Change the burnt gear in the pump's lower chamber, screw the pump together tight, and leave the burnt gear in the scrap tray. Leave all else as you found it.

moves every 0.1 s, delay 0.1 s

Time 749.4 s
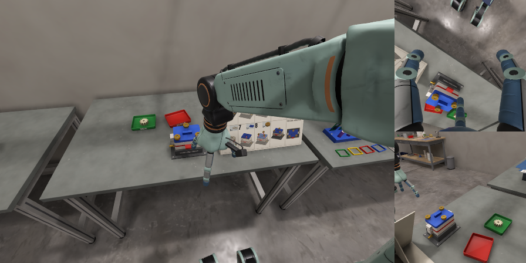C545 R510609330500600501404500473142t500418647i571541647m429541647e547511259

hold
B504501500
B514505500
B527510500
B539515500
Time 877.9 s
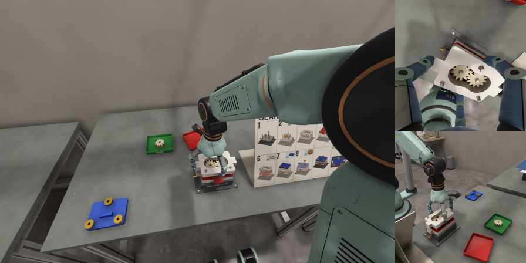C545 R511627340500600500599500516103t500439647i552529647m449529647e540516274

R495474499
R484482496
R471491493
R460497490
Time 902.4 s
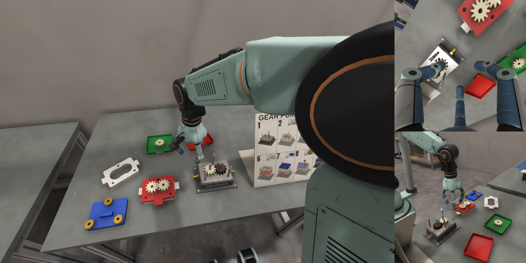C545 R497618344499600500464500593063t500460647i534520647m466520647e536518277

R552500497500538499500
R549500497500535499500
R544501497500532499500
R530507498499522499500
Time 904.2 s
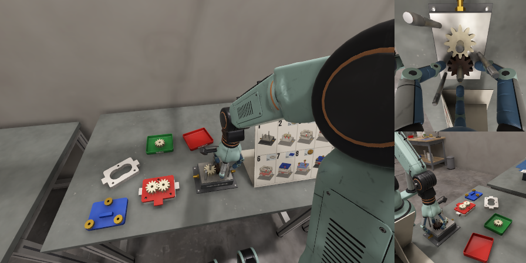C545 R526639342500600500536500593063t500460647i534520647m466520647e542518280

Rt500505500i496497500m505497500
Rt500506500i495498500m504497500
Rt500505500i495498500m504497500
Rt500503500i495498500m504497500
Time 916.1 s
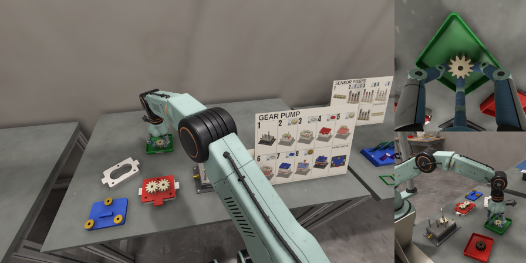C545 R455650382500600500592500540035t500468648i529517647m490506648e504565314

Rt500512495i485491494m513492491
hold
hold
R499491500
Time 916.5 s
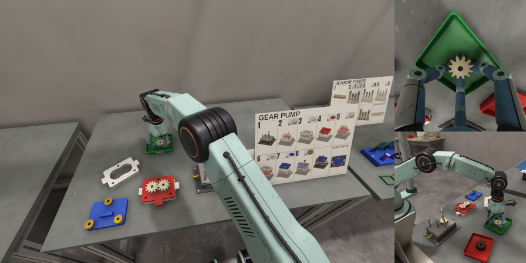C545 R455650382500600500592500540032t500469646i527516646m491505646e504565314

R500480500
R501466500
R502453499500499500500
R509450494500496500500
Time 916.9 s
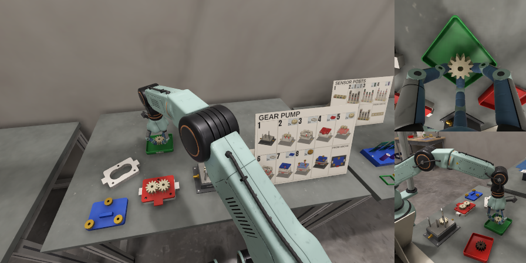C545 R455642382500600501592500540032t500469646i527516646m491505646e505562313

R519453489500494500500
R532464482499491500500
R541476477499487500500
R546488474500485499500
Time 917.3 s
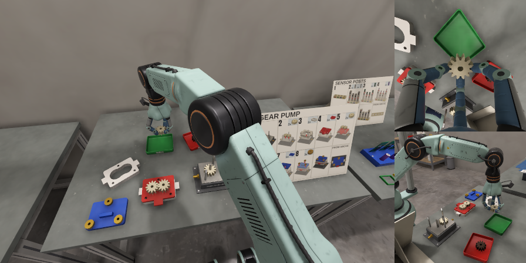C545 R463622377499600501588500548032t500469646i527516646m491505646e513546306

R547496473500485499500
R548499473499485500500
R548500473499485500500
R547500473499485499500
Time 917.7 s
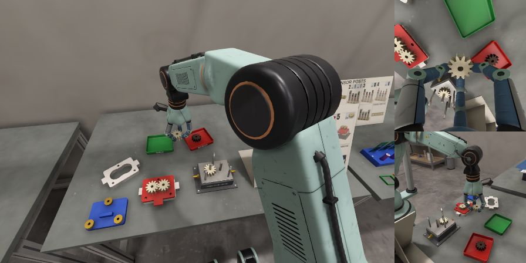C545 R484619366499600501574500567032t500469646i527516646m491505646e526529294

R547500472499485499500
R548500473499485500500
R548499473500485500500
R547499473500485499500
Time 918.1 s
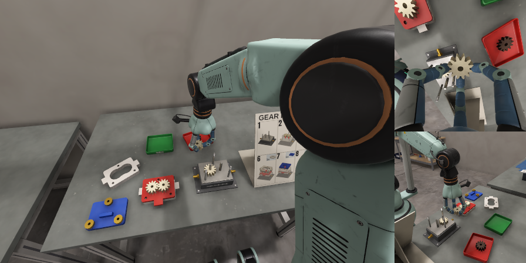C545 R505619354499600500557500582032t500469646i527516646m491505646e537519282

R544500475499486499500
R533500481499489499500t500511497i487491495m511492493
R521500489499493499500
R510500495
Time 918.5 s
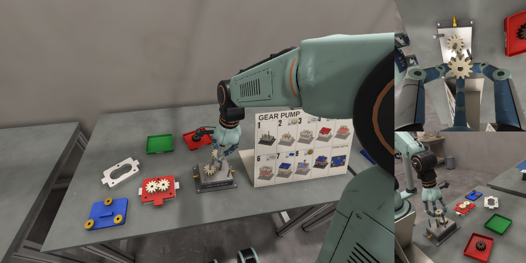C545 R523619344499600501539500592032t500469646i527516646m491505646e544514270

R503500499
hold
hold
R500505500
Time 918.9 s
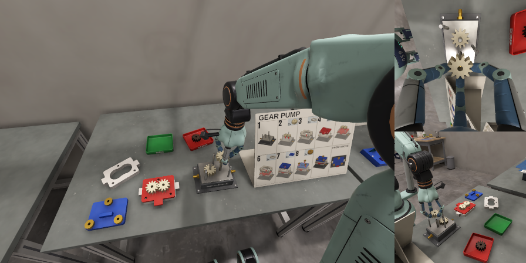C545 R526619342500600500536500593032t500469646i527515646m491505646e544514269

R500511500500500501500
R499515500
R499515500500501501500
R500511499
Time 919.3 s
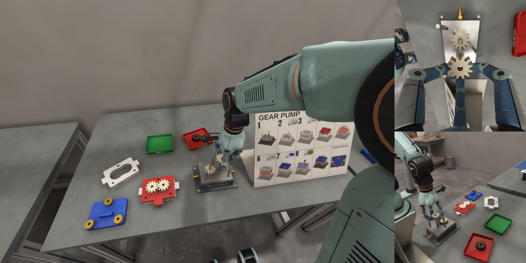C545 R526624342499600500536501593032t500469646i527515646m491505646e544514271

R500510499500500501500
R500511500
R500514500
R500516500
